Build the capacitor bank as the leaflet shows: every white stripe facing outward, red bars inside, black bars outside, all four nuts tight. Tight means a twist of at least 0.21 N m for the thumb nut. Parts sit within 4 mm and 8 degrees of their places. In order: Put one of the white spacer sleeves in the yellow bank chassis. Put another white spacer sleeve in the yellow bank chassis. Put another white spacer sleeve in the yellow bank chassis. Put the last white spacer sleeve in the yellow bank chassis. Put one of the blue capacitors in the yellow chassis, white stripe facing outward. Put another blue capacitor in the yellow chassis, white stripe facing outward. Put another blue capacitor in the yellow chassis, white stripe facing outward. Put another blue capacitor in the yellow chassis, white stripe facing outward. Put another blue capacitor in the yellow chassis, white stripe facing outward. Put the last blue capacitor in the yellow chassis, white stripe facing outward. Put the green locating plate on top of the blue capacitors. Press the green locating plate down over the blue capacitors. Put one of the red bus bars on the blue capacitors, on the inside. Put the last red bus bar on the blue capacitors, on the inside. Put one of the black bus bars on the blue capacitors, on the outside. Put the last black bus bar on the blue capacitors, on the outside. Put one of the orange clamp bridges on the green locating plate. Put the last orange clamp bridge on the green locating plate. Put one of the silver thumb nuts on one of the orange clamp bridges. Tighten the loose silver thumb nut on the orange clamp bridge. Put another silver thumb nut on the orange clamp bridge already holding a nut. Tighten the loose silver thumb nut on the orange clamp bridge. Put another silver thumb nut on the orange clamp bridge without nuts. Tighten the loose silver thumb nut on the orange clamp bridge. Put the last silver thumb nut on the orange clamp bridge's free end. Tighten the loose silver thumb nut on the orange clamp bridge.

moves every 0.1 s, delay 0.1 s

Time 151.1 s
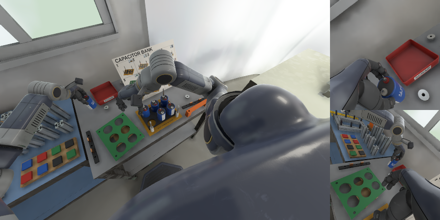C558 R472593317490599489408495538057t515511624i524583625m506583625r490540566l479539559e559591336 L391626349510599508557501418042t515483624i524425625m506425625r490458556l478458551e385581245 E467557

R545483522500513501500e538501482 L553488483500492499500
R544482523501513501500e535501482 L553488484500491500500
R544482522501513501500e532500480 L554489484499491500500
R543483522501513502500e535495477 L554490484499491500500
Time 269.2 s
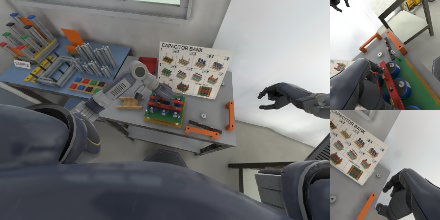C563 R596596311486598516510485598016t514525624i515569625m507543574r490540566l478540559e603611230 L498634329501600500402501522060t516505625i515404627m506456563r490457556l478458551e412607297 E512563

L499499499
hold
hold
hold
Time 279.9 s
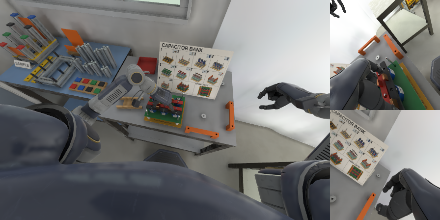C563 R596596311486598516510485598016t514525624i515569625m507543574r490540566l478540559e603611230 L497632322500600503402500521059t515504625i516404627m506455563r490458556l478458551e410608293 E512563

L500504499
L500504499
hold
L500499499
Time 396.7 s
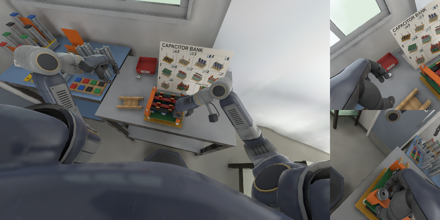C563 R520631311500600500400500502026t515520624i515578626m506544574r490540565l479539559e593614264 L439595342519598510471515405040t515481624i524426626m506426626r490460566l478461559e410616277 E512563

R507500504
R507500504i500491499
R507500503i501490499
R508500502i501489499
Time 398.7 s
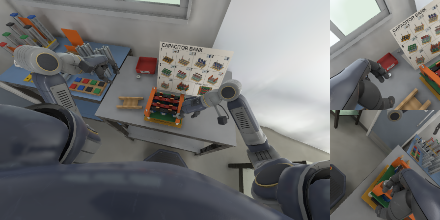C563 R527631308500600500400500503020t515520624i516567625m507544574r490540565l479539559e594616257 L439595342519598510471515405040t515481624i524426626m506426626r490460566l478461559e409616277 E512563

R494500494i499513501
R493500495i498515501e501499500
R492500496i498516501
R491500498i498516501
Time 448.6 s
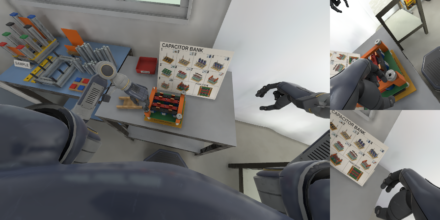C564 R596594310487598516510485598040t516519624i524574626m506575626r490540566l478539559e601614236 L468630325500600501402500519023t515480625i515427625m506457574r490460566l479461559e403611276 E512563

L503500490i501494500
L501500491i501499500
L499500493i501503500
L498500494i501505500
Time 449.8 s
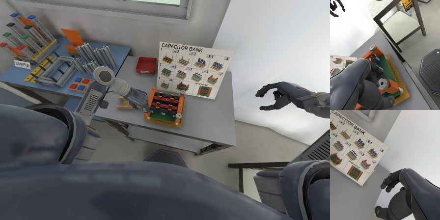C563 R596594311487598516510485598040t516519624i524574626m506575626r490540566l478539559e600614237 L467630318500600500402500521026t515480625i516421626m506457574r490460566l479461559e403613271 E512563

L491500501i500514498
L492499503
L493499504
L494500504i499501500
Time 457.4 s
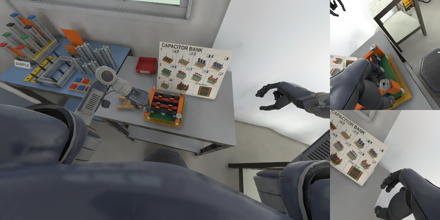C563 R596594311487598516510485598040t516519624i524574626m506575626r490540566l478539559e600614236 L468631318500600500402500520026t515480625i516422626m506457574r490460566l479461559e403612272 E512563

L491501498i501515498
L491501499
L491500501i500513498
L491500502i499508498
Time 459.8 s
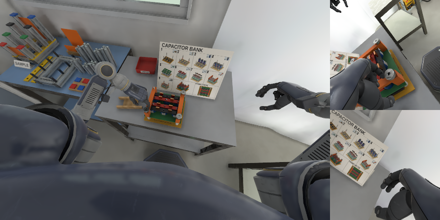C563 R596594311487598516510485598040t516519624i524574626m506575626r490540566l478539559e600614236 L467631325500600500402500520029t515480624i513415625m506457574r490460566l479461559e403611277 E512563

L504500496i501510500
L503500495i501510500
L502500494i501509500
L501500493i501508500
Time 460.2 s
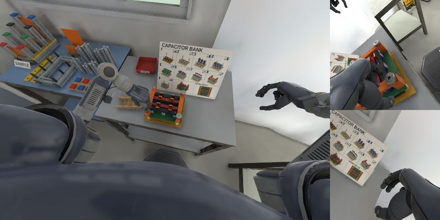C563 R596594311487598516510485598040t516519624i524574626m506575626r490540566l478539559e600614236 L469631324500600500402500520026t515480624i514421626m506457574r490460566l479461559e403611276 E512563

L499500491i502508500
L497499491i502508499
L496500492
L495500493i502510499
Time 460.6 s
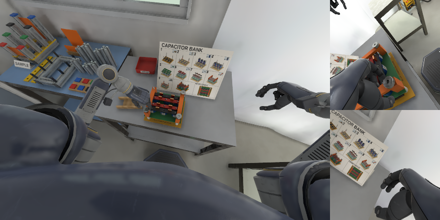C563 R596594310487598516510485598040t516519624i524574626m506575626r490540566l478539559e600614236 L469631321500600501402500520026t515480625i514421626m506457574r490460566l479461559e403612274 E512563

L493500493i502511499
L492500494i502513498
L492500495i502514498e496498495
L491500496i502515498
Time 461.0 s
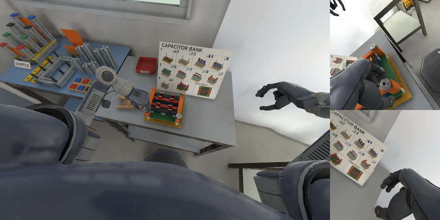C563 R596594311487598516510485598040t516519624i524574626m506575626r490540566l478539559e600614236 L468631319500600500402500520026t515480625i515421626m506457574r490460566l479461559e403613271 E512563

L491500498i501515498
L491500499i501515497
Li500513497
hold
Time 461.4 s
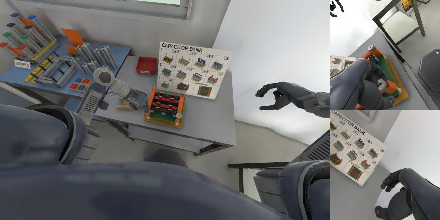C563 R596594311487598516510485598040t516519624i524574626m506575626r490540566l478539559e600614237 L466631317500600500402500521021t515480625i517432625m506457574r490460566l479461559e402613270 E512563

L497500501i499503499
L498500501i498500500
Li498498501
Li497496501
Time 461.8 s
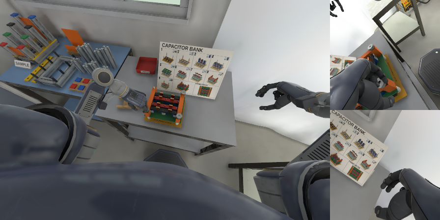C563 R596594311487598516510485598040t516519624i524574626m506575626r490540566l478539559e601614237 L466631317500600500402500521019t515480625i517435623m506457574r490460566l479461559e403613270 E512563

L496500502i497494502
L494500503i497493501
L494500504i498493501
L495500505i498494500
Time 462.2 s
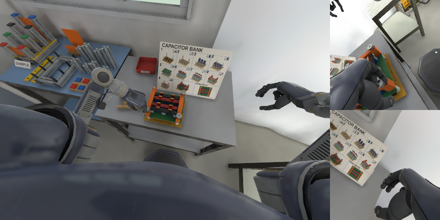C563 R596594311487598516510485598040t516519624i524574626m506575626r490540566l478539559e601614237 L465631317500600500402500521021t515480625i515430625m506457574r490460566l479461559e402612269 E512563

L495500507i498495500
L495501508
L497501509
L498501511i496498500
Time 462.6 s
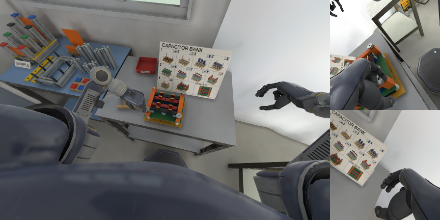C563 R596594311487598517510485598040t516519624i524574626m506575626r490540566l478539559e601614237 L463631319500600500402500522023t515480624i516426625m506457574r490460566l479461559e402612271 E512563

L500501511
L502500508i496494501
L504500506i497492501
L504500505i498491501
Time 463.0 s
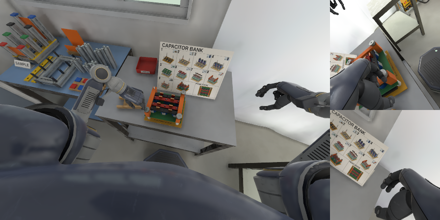C563 R596594311487598516510485598040t516519624i524574626m506575626r490540566l478539559e601614236 L462631322500600500402500521021t515480625i514431625m506457574r490460566l479461559e402611272 E512563

L505500505i498489501
L506500504i498488501
L506500503i498487501
L507500502i498486501
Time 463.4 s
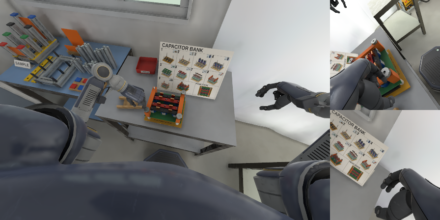C563 R596594311487598516510485598040t516519624i524574626m506575626r490540566l478539559e601614236 L464631324500600500402500520021t515480625i514431625m506457574r490460566l479461559e402610274 E512563

L508500501i498486501
L508500500i499485500
L508500498
L508500496i500489500
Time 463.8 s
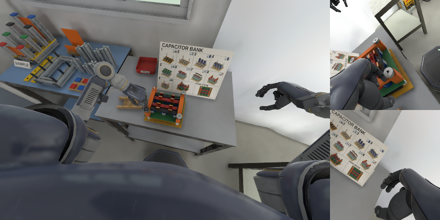C564 R596594310487598516510485598040t516519624i524574626m506575626r490540566l478539559e601614236 L466631325500600500402500520025t515480625i513424626m506457574r490460566l479461559e402610276 E512563

L507500496
L505499496i501498500
L504499495i501506500
L503500495i501510500
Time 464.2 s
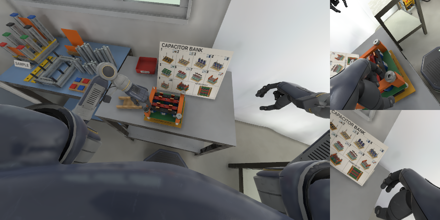C563 R596594311487598516510485598040t516519624i524574626m506575626r490540566l478539559e600614236 L468631325500600500402500520029t515480624i514416626m506457574r490460566l479461559e403611277 E512563

L502500494i501509500
L501500493i501508500
L499500492i502508500
L498499492i502508499
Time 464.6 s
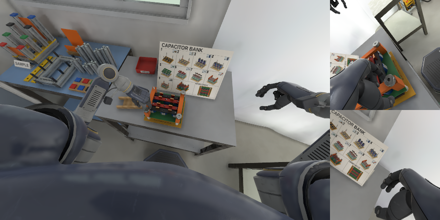C563 R596594311487598516510485598040t516519624i524574626m506575626r490540566l478539559e600614236 L470631322500600500402500520026t515480625i514422626m506457574r490460566l479461559e403612275 E512563

L497499492i502509499
L496499492i503510499
L494500493i503511499
L493500493i503512499
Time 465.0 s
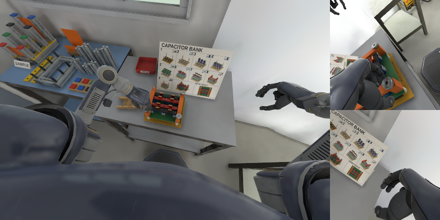C564 R596594310487598516510485598040t516519624i524574626m506575626r490540566l478539559e600614236 L469631320500600501402500519026t515480625i514421626m506457574r490460566l479461559e403613272 E512563

L492500493i503514498
L490500495i502515498
L490500498i501515498e495497496
L490500499i501516497
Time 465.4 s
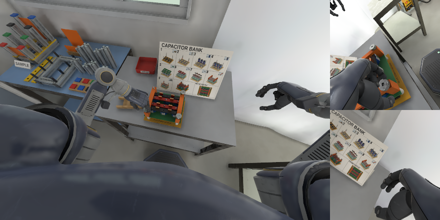C563 R596594311487598516510485598040t516519624i524574626m506575626r490540566l478539559e600614237 L467631318500600500402500520025t515480625i516423626m506457574r490460566l479461559e403613271 E512563

L490501501
L490501503i500515497
L490500504
L491500505i499508499
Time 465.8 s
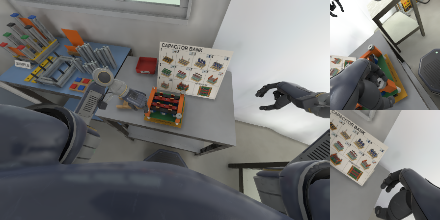C563 R596594311487598516510485598040t516519624i524574626m506575626r490540566l478539559e600614237 L465631318500600500402500521020t515480625i517433624m506457574r490460566l479461559e402612270 E512563

L494500504i499501500
L496500502i499491502
Li499490502
L499499499i499491502
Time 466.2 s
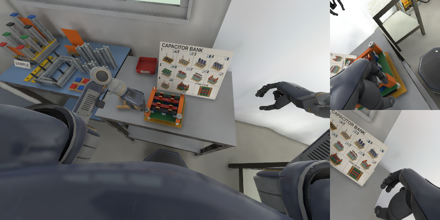C563 R596594311487598516510485598040t516519624i524574626m506575626r490540566l478539559e601614236 L463632319500600500402500520020t515480625i516434624m506457574r490460566l479461559e402612269 E512563

Li499492501
Li499492501
Li499491501
L499500497i499491501
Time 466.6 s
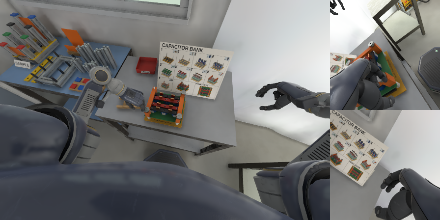C563 R596594311487598516510485598040t516519624i524574626m506575626r490540566l478539559e601614236 L463632319500600500402500520021t515480625i516431625m506457574r490460566l479461559e402612269 E512563

L497499496i498490500
L502493497500496500500i498491500
L509487499500492500500i499493500
L517489502501488500500
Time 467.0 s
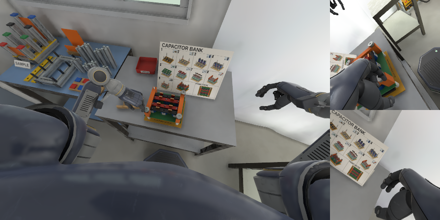C563 R596594311487598516510485598040t516519624i524574626m506575626r490540566l478539559e601614236 L463630318500600500401499516023t515480624i515426625m506457574r490460566l479461559e402612269 E512563

L521495503500485500500i500499500
L520498503500484500500i501504500
L517499502500486499500i501505500
L510499500501492499500i500504500
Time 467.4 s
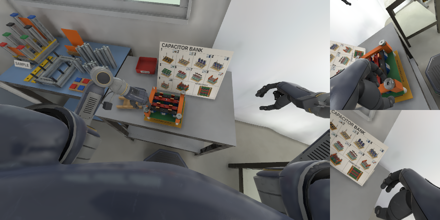C563 R596594311487598516510485598040t516519624i524574626m506575626r490540566l478539559e600614236 L471628320499600500400499494025t515480624i515423625m506457574r490460566l479461559e405615269 E512563

Li500502500
hold
hold
hold
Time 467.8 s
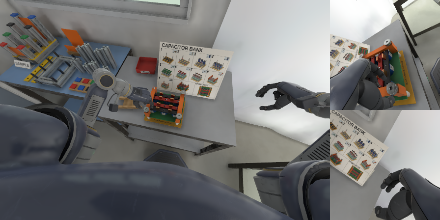C563 R596594311487598516510485598040t516519624i524574626m506575626r490540566l478539559e601614236 L473628320500600501400500490024t515480625i515426626m506457574r490460566l479461559e406615269 E512563

hold
L499501499
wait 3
Lt500501500i500499500m500500501
Lt500507501i501491501m499499511
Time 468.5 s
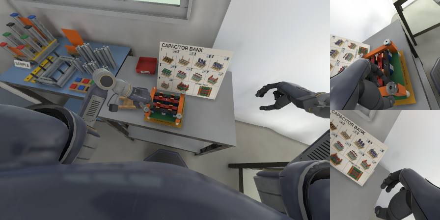C563 R596594311487598516510485598040t516519624i524574626m506575626r490540566l478539559e600614236 L472628320500600501400500490025t515481625i515425626m506457575r490460566l479461559e406616268 E512563

Lt500519501i502481501m498485535
Lt500527499i505474499m499463546
Lt501525498i507479498m499442538
Li506488498m502456517
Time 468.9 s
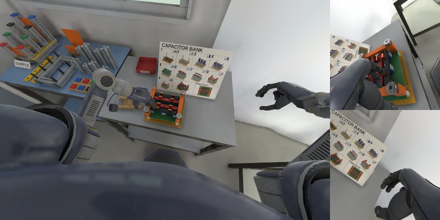C563 R596594311487598516510485598040t516519624i524574626m506575626r490540566l478539559e600614236 L472628320500600501400500490079t515506624i520399625m505423622r490460566l479461559e406616268 E512563

Li504495499m502474503
Lm501488499
hold
Lt500489502i500505501m500506500
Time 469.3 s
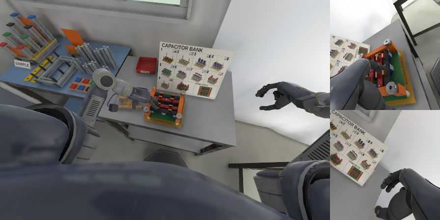C563 R596594311487598516510485598040t516519624i524574626m506575626r490540566l478539559e601614236 L472628320500600501400500490096t515512623i524395624m506394625r490460566l479461559e406616268 E512563

Lt500482502i500512501m500512500
Li500513501m500512500
Lt500489500i500511500m500512500
Lt500489500i500510500m500512500
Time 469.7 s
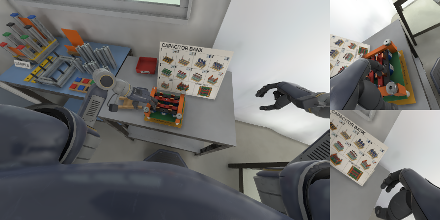C563 R596594311487598516510485598040t516519624i524574626m506575626r490540566l478539559e601614236 L472628320500600501400500490071t515494625i524409626m506408625r490460566l479461559e406616268 E512563

Lt500487500i500510500m500512500
Lt500489500i500511500m500512500
Lt500497500i500511500m500505500
Lt500498500i500505500m500505500
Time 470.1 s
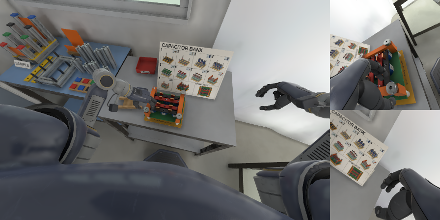C563 R596594311487598516510485598040t516519624i524574626m506575626r490540566l478539559e601614236 L472628320500600501400500490045t515482625i523422626m506423625r490460566l479461559e406616268 E512563

Lt500501500i500501500m500501500
Lt500490498i500504499m500506499r500499499l500500499
Lt500498500i500502500m500502500r500499500l500501500
Lt500492499i500506499m500504499r500500499l500500499
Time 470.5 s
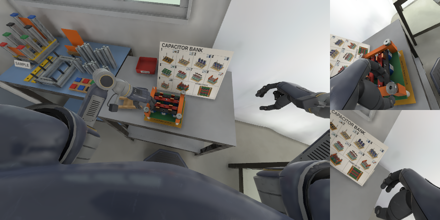C563 R596594311487598516510485598040t516519624i524574626m506575626r490540566l478539559e601614236 L472628320500600501400500490036t516477624i523426625m506427625r490460565l479461559e406616268 E512563

L499499499t499503500i500499500m500499500r500500501l500500501
L499500499
L500505499
L501510499
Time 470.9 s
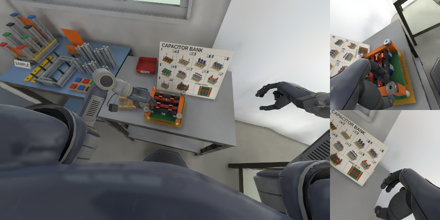C563 R596594311487598516510485598040t516519624i524574626m506575626r490540566l478539559e601614236 L472629320500600501400500490039t515480624i524426625m506426625r490460566l479461560e407616268 E512563

L501511498
L500510498
L499505499500500500500
hold
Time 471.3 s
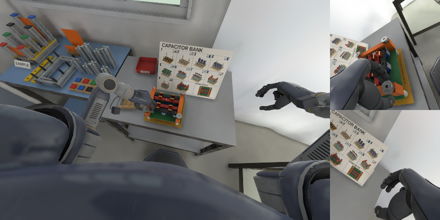C563 R596594311487598516510485598040t516519624i524574626m506575626r490540566l478539559e600614236 L473633320500600501400500490039t515480624i524426625m506426625r490460566l479461560e408617265 E512563

hold
L500500499
L501499498
L502499497
hold
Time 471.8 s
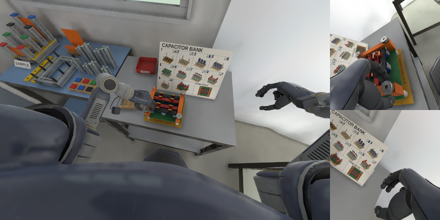C563 R596594311487598516510485598040t516519624i524574626m506575626r490540566l478539559e600614236 L473633319500600501400500490039t515480624i524426625m506426625r490460566l479461560e408618265 E512563

L500500499
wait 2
Lt500496500i500504500m500503500
L500500499m500504500
Li500505500
